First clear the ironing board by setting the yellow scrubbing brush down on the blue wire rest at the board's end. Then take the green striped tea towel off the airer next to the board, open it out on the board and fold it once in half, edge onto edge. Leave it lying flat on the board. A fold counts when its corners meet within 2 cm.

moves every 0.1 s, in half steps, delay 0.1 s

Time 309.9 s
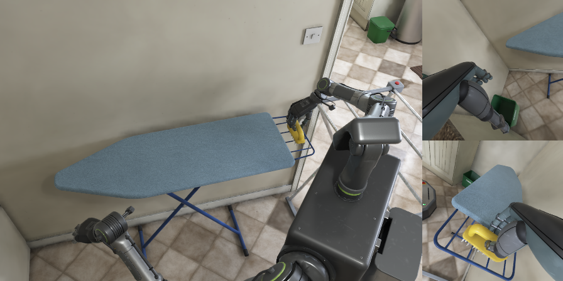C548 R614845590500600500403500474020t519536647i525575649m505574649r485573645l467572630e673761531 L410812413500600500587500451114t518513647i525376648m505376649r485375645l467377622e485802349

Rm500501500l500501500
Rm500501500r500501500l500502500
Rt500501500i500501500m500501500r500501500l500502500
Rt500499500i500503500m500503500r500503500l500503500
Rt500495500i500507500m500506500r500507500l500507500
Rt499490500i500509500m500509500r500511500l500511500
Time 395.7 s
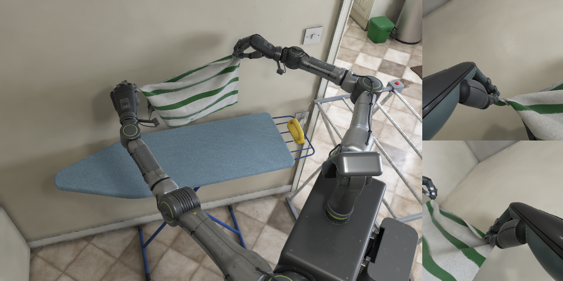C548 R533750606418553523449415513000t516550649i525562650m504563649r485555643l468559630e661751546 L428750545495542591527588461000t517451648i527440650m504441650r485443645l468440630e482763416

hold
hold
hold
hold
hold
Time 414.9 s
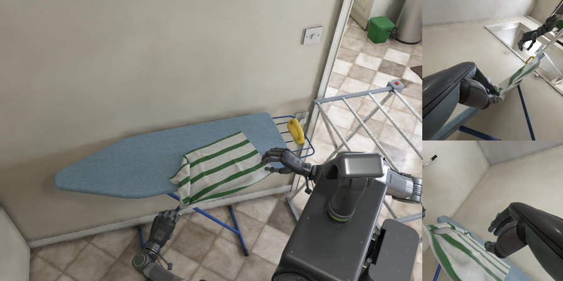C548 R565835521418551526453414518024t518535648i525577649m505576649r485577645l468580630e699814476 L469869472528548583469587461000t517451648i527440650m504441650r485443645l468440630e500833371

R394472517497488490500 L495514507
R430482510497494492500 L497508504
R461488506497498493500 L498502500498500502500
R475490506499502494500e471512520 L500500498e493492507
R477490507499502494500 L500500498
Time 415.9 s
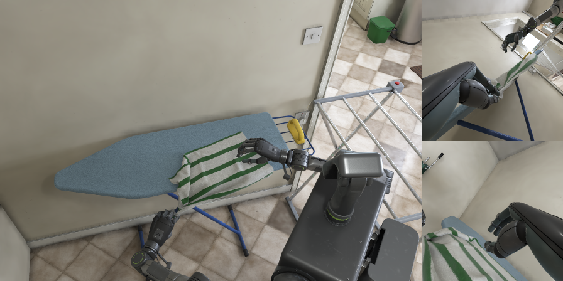C548 R540829526421559518443419517024t518535648i525577649m505576649r485577645l468580630e680824493 L468874475527551581467584458000t517451648i527440650m504441650r485443645l468440630e496829375

R477494503499500494500 L500500498
R477492505499500494500
R456490508497500490500 L498504502498498500500
R417484516495502481500 L497510504496498501500
R379478525492504473500 L495514509493498503500
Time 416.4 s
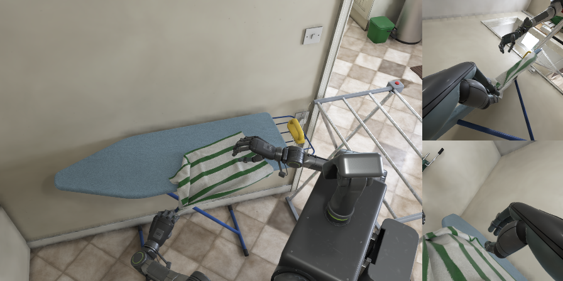C548 R535828527424563517440422518024t518535648i525577649m505576649r485577645l468580630e674826496 L468874475527552581467584457000t517451648i527440650m504441650r485443645l468440630e495828375

R356478532491506466500 L492518511491498505500
R352484531489508462500 L492518513491496505500
R357492528488510458500 L494516511491494505500
R363504525488512456500 L497514510493492505500
R367516523488512456500 L495510509495492505500
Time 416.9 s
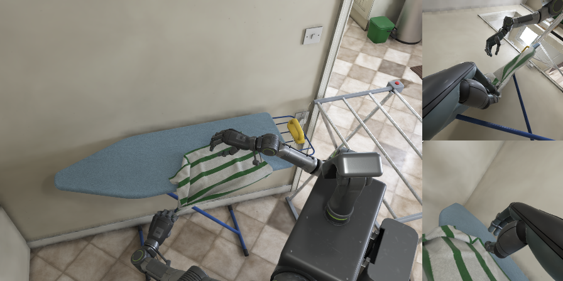C548 R509827533441579515425439526024t518535648i525577649m505576649r485577645l468580630e638836506 L466879478524557579466581452000t517451648i527440650m504441650r485443645l468440630e493825379

R372524520488512458500 L494510511495490505500
R372530520488512460500 L494510511495490503500
R382530517489510466500 L496510512495490503500
R399526516492508471500 L499508508495492503500
R428520510495504479500 L499504504
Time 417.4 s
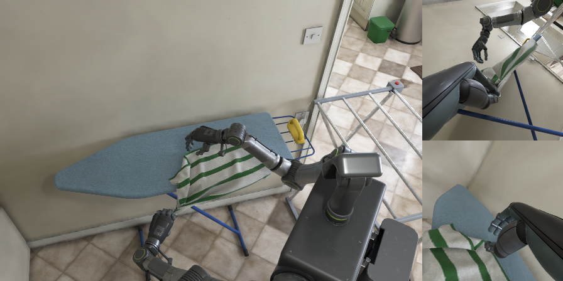C548 R482833538469594510413467537024t518535648i525577649m505576649r485577645l468580630e590834505 L464882481516561578467578446000t517451648i527440650m504441650r485443645l468440630e495825380

hold
R486504502499502496500
hold
hold
R500498498 L503496496
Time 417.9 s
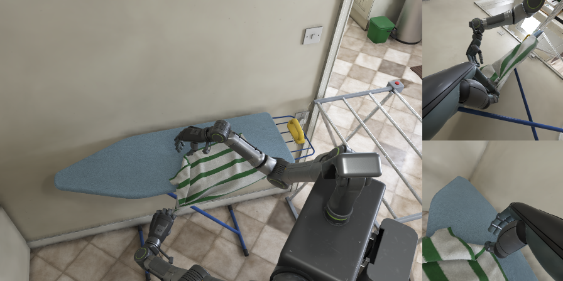C548 R475836540476597508412474539024t518535648i525577649m505576649r485577645l468580630e583832505 L463883482515562577467577445000t517451648i527440650m504441650r485443645l468440630e495825380

L503496496
hold
hold
hold
hold
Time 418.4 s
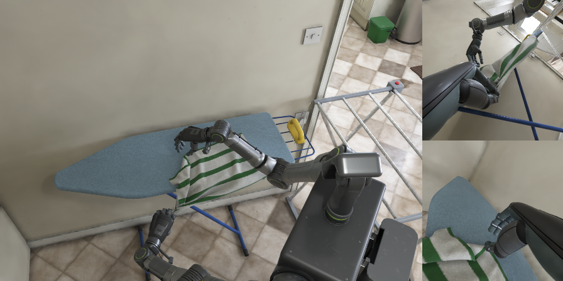C548 R475836540476597509412474539024t518535648i525577649m505576649r485577645l468580630e583832505 L463883482515562577467577445000t517451648i527440650m504441650r485443645l468440630e495825380

hold
hold
hold
hold
hold
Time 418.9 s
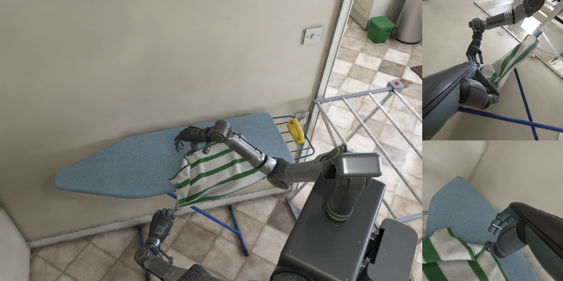C548 R475836540476597509412474539024t518535648i525577649m505576649r485577645l468580630e583832505 L463883482515562577467577445000t517451648i527440650m504441650r485443645l468440630e495825380

hold
hold
hold
hold
hold
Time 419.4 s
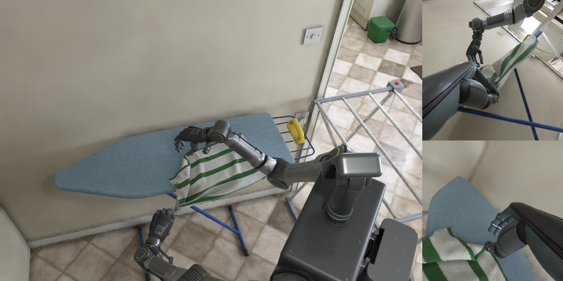C548 R475836540476597509412474539024t518535648i525577649m505576649r485577645l468580630e583832505 L463883482515562577467577445000t517451648i527440650m504441650r485443645l468440630e495825380

hold
hold
hold
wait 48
R489504478504500503500
R476512456505502507500
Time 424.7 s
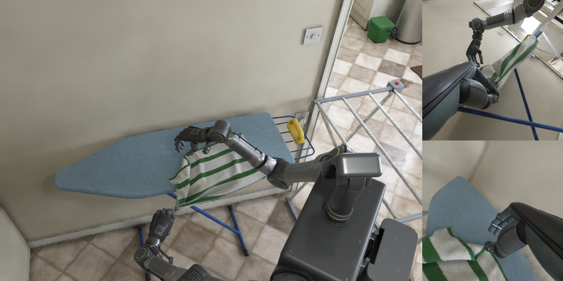C548 R475836540476597509412474539024t518535648i525577649m505576649r485577645l468580630e583832505 L463883482515562577467577445000t517451648i527440650m504441650r485443645l468440630e495825380

R460522428508504513500
R448530410510506516500
R444534401512506518500
R443536403512506518500
R455540419510504514500
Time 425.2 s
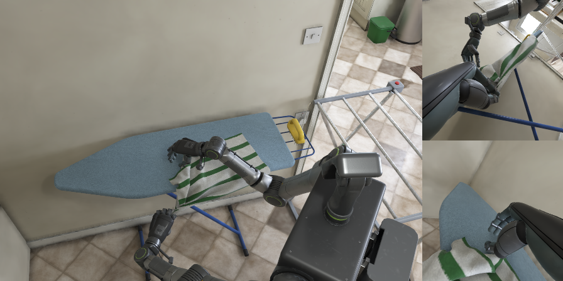C548 R466841525467593515416464540024t518535648i525577649m505576649r485577645l468580630e578839487 L463883481515562577467577445000t517451648i527440650m504441650r485443645l468440630e495825380

R466542439506504511500
R481544463
R492546483
R499540494
R502534498
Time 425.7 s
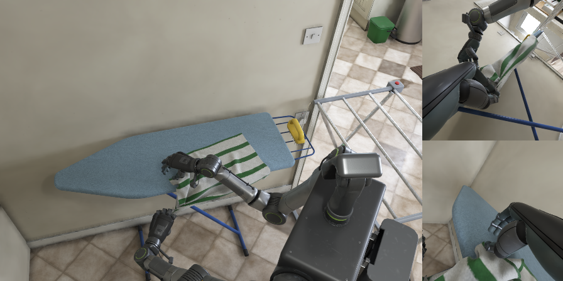C548 R460850516462591519419458541024t518535648i525577649m505576649r485577645l468580630e576844469 L463883481515562577467577445000t517451648i527440650m504441650r485443645l468440630e495825380

R502522498
hold
hold
hold
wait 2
Rt501498501
